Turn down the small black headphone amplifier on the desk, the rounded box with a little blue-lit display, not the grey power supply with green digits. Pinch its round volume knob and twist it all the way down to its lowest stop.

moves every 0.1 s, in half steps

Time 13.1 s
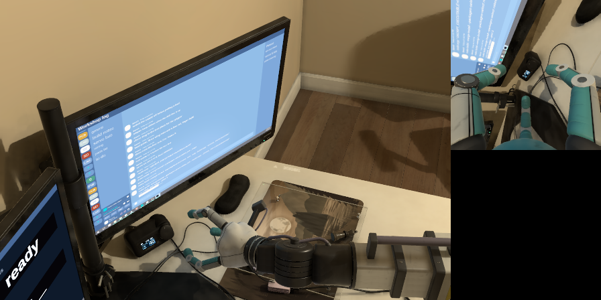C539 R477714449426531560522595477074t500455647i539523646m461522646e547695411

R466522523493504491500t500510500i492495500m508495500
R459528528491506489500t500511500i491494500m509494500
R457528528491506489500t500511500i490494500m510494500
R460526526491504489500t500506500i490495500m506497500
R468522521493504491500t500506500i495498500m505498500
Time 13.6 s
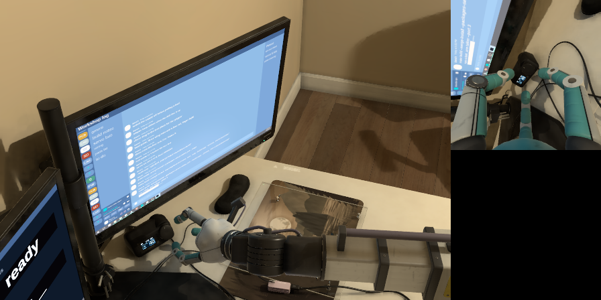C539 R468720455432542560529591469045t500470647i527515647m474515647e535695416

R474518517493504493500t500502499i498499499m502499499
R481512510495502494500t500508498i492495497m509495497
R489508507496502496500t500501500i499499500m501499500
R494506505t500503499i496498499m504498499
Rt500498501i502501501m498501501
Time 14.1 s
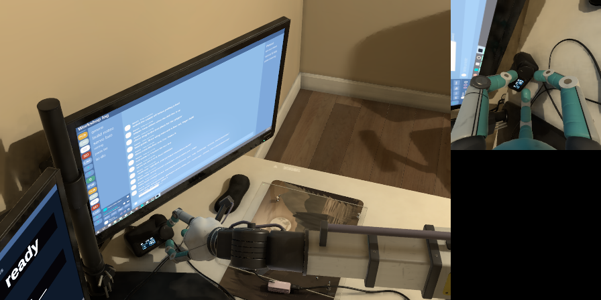C539 R464723458435547560532588465033t500475646i521512646m479512646e528695419

R498500502i502501501
Rm498501501
hold
R500500500
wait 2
R498502502498502500500
R496504504492504503500
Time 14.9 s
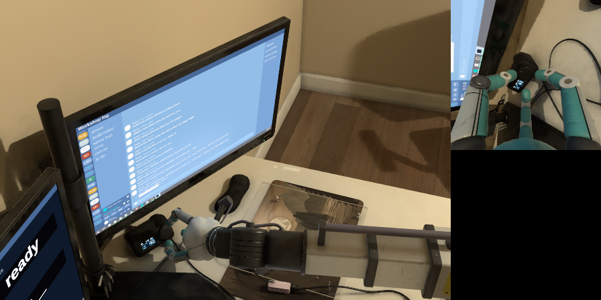C539 R463724458436548560531588464036t500474647i523513647m477513646e528695419

R493506507489506507500
R493504509487508507500
R491504509489508507500
R493506509489508507500
R493506509487508507500
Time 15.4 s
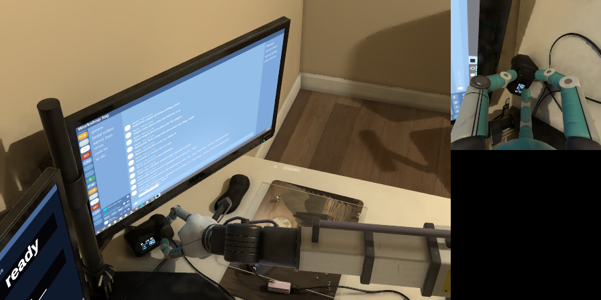C539 R461725460436550559523585453036t500474647i523513647m477513646e525695421

R493506507487508507500
R493506507489508507500
R493504507489508507500
R493504509489508507500
R495504507490506505500
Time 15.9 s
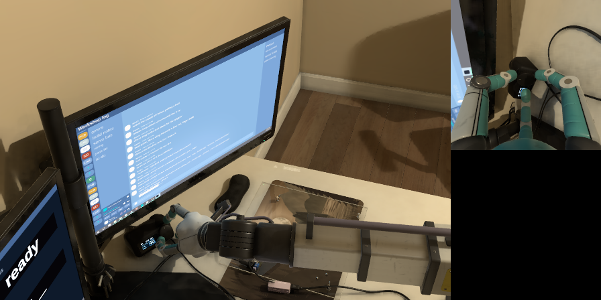C539 R460727462437552558514581443036t500474647i523513647m477513646e523695423

R496504504494506503500t500502500i498499500m501499500
R498502502496504502500t500505500i496497500m504498500
Ri495497500
Rt500505500i495497500m504498500
Rt500501499i498499499m502499499
Rt500503499i496498498m504497498
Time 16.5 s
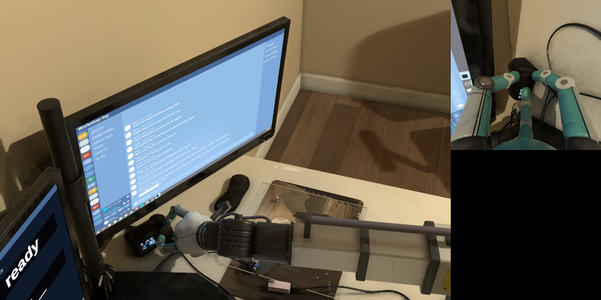C539 R459727463438553558512580441027t500479646i518510647m481511646e522695424

hold
Rt500504499
Ri497498499m502499500
hold
R500500500509492491500
R498500500524478478500m503499499
R498500500540466462500
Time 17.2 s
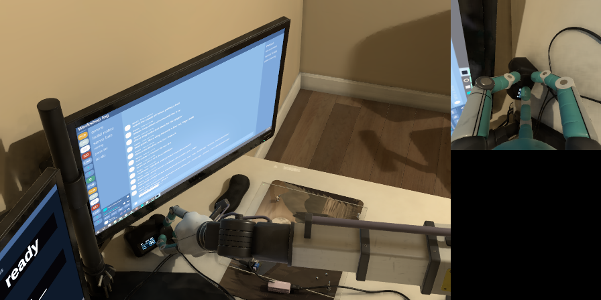C539 R459727462438553558521583448023t500480646i517509646m482510646e522695424

R498500502550458453500
R498500502550458453500
R500500502546460457500
R500500502533472469500t500501500i499500500m501500500
Rt500499500i500501500m500501500
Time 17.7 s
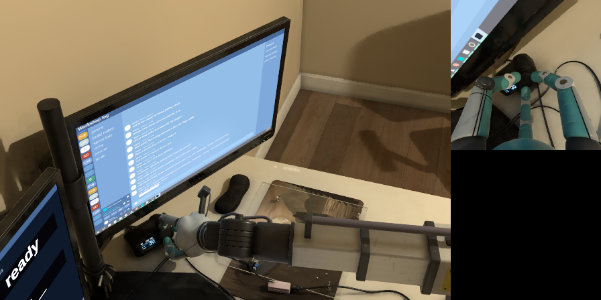C539 R459727462438552558559580491022t500481646i517508646m483509645e522695424

Ri501501500m499501500
R498502502500500500500t500498500
R496502502483514514500t500498500i502501500m498501500
R498500502458536538500t500497500i502501500m497502500
R498500500439552558500t500494500i504502500m496503500
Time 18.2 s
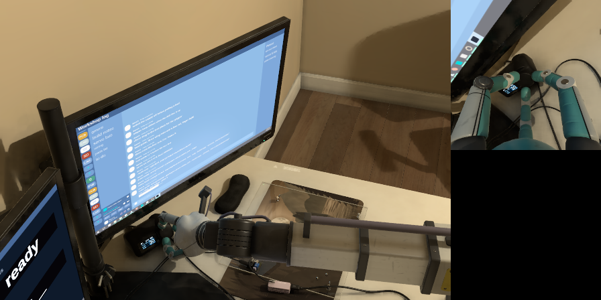C539 R459727463438553558557581487026t500479646i518510646m482510645e522695424

R500500500432558563500t500497501i501502501m498502501
R500500500449544549500t500498501i497499501m502499501
R500500500472524525500t500499501i497499501m502499501
Rt500499500i497498500m503498500
Rt500503499i497499499
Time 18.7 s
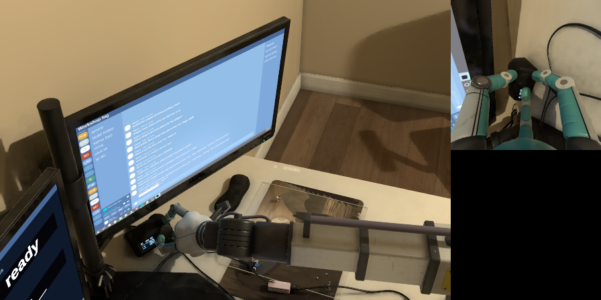C539 R459727463438553558512579440030t500474647i518510647m481511646e522695424

R500500500511490491500t500505499i495498498m503498499
R500500500526478477500
R500500500540466462500t500503499i495498498m503498498
R500500500550458455500
R498500500550456453500
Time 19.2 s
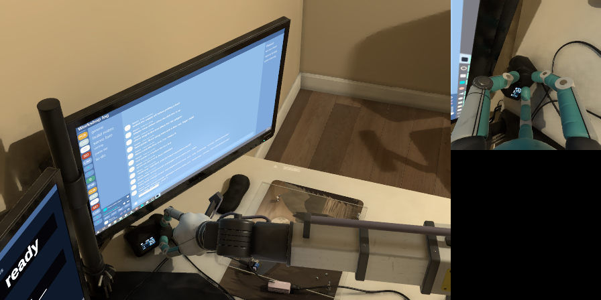C539 R459727463438553558540585466025t500478646i517510646m483509645e522695424

R500500502546460457500i496497498m502500500
R498500500533472469500t500501500i498499499m501500500
Rt500499500i500501500m500501500
Ri501501500m499501500
R500500500500500500500t500498500i501501500
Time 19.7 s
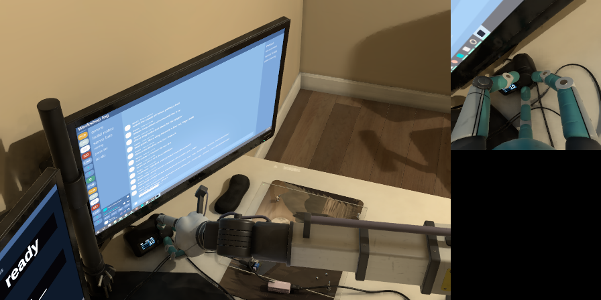C539 R459727463438553558562578495025t500478646i517510646m483509645e522695424

R500500500483514516500t500498500i501501500m498501500
R500500500460536538500t500498500i502501500m498501500
R500500502439552558500t500498500i502502500m497501500
R500500500432558563500t500498501i501500500m498502501
R500500500447544550500t500502501i497498500m501500501
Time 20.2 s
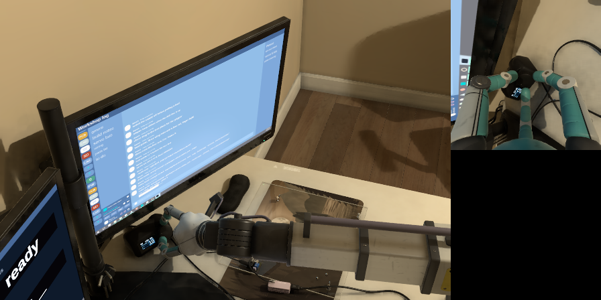C539 R459727463438553558527584452031t500475646i520512646m480511645e522695424

R500500500472524525500t500503501i497498500
Rt500505500m503499501
Rt500501499m501500500
R500500500511490491500t500502498i496498498m503498498
R500500500526478475500t500502499
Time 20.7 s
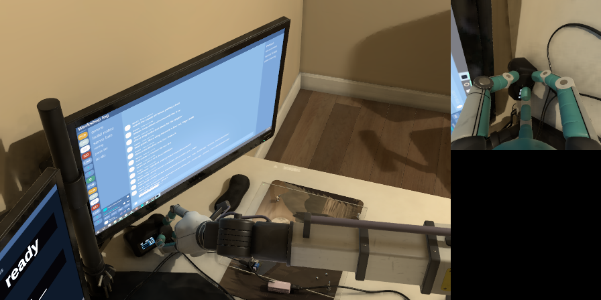C539 R459727463438553558514580442026t500478646i517510647m482511646e522695424

R500500500540466462500t500503499i495497498m503498499
R498500500550458455500t500503500
R498500500550458455500i497498499
R498500500544462457500
R498500500531472471500
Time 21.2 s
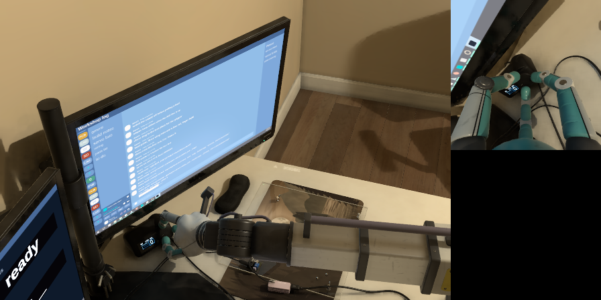C539 R459727463438553558556582486023t500480646i516509646m483509645e522695424

R500500500517486484500m502500500
hold
R498500500
R498500502t500502499i496498499m502499499
hold
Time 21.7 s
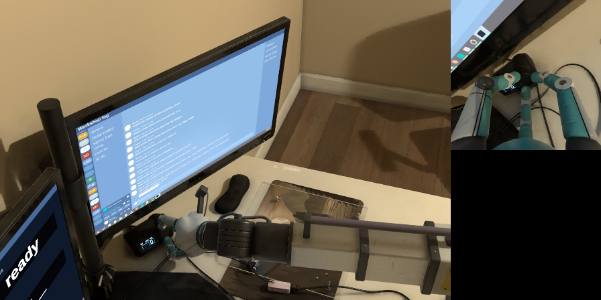C539 R459727463438553558562578495022t500480646i515509646m484509646e522695424

hold
hold
R498500500500498500500t500501500i498498499m501500500
Rt500497501i502501500m498502501
Rt500493501i506503500m494504501
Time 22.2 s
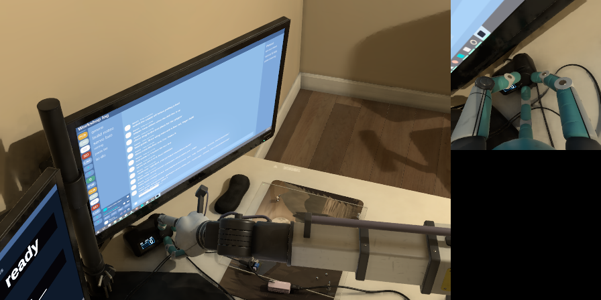C539 R459727463438553558562578496023t500480646i516510646m483510646e522695424

R500500500t500493501i507504501m493504501
R505496493502500502500t500494500i507504500
R513490487504500504500t500499500i503501500m499500500
R522482476507500507500t500497500i503502500m497501500
R529476471509500509500t500498500m498501500
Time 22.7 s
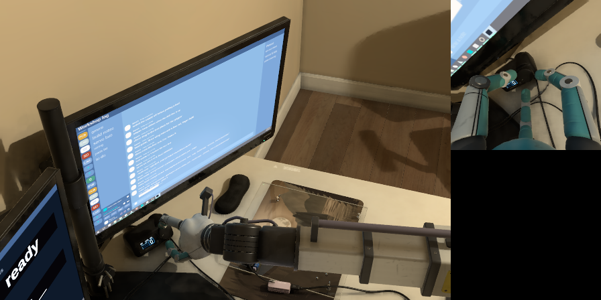C539 R462725460436549559559580498038t500473647i523513646m477513647e525695422

R541470464511500513500t500495500i505503500m495503500
R548464461514502515500t500499500i502501500m499501500
R552462455514502515500t500496500i504502500m497502500
R550462455514500515500t500494500i505503500m495503500
R541468464511500513500t500493500i506503500m493504500
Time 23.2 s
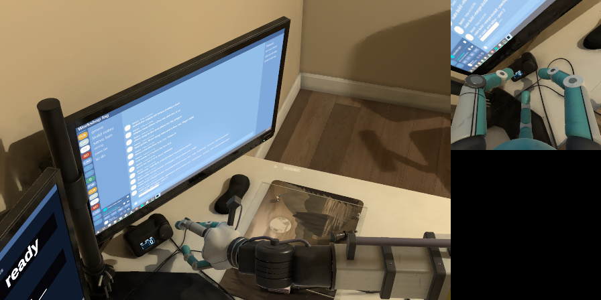C539 R472717450432535564551586506049t500467647i528516647m473516647e539695410

R530476475509500509500t500495500m495503500
R515488484
Ri501501500
R500498500
hold
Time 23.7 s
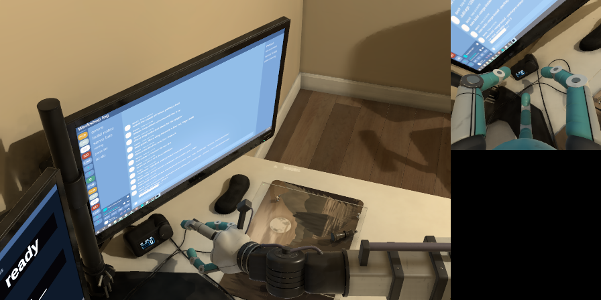C539 R476713447430530565547588510059t500463647i532519647m468519647e544695407

hold
hold
hold
hold
hold
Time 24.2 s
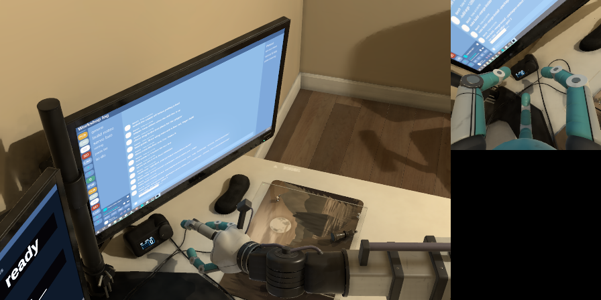C539 R476713447430530565547588510059t500462647i532519647m468519647e544695407

done
